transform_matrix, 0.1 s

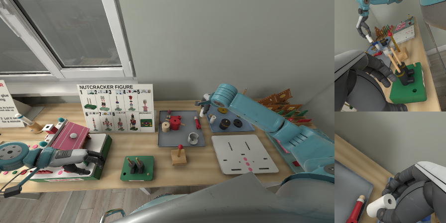R 456 -332 171, 2 -1 -100, 91 -42 2, 19, tips 15 31 124, 24 65 125, 7 65 125. L 316 224 141, -21 -29 -93, -19 95 -25, 43, tips 15 -18 124, 24 -76 126, 7 -76 126. Base. Head -16 48. Camera 111 -22 624, 64 -18 -74, -28 -96 0
right matrix: 0.415 0.910 0.018 0.456 0.910 -0.415 -0.005 -0.332 0.003 0.018 -1.000 0.171; gripper: 0.019; thumb: 0.015 0.031 0.124; index: 0.024 0.065 0.125; middle: 0.007 0.065 0.125
left matrix: -0.960 -0.187 -0.208 0.316 -0.123 0.950 -0.288 0.224 0.252 -0.251 -0.935 0.141; gripper: 0.043; thumb: 0.015 -0.018 0.124; index: 0.024 -0.076 0.126; middle: 0.007 -0.076 0.126
base: 0.000 0.000 0.000
head: -0.279 0.839

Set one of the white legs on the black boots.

right matrix: 0.165 0.986 0.019 0.448 0.986 -0.165 0.004 -0.289 0.007 0.018 -1.000 0.183; gripper: 0.005; thumb: 0.016 0.043 0.120; index: 0.023 0.059 0.123; middle: 0.006 0.059 0.122
left matrix: -0.960 -0.187 -0.208 0.316 -0.123 0.950 -0.288 0.225 0.251 -0.251 -0.935 0.141
